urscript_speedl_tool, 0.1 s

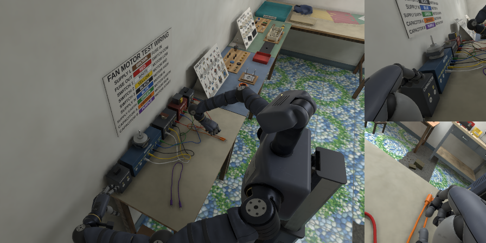R 213 1144 1054, 16 99 2, 89 -14 -44, 10, tips 18 29 106, 17 65 108, 6 43 74, -10 40 66, -21 39 59. L -283 1014 512, 36 80 48, 13 47 -87, 96, tips 15 12 123, 21 -106 124, 4 -106 125, -13 -107 122, -28 -104 102. Camera 1166, 1 70 71, 100 -1 0

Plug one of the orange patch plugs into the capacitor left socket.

speedl(in_tool([-0.004, -0.005, 0.000, 0.00, 0.00, 0.00]), a=5) # right
rq_move(228) # right
set_thumb([0.000, 0.000, 0.000]) # right
set_index([0.000, 0.000, 0.000]) # right
set_middle([0.000, 0.000, 0.000]) # right
set_ring([0.000, 0.000, 0.000]) # right
set_little([0.000, 0.000, 0.000]) # right
speedl(in_tool([0.000, 0.000, 0.000, 0.00, 0.00, 0.00]), a=5) # left
rq_move(0) # left
set_thumb([0.000, 0.000, 0.000]) # left
set_index([0.000, 0.000, 0.000]) # left
set_middle([0.000, 0.000, 0.000]) # left
set_ring([0.000, 0.000, 0.000]) # left
set_little([0.000, 0.000, 0.000]) # left
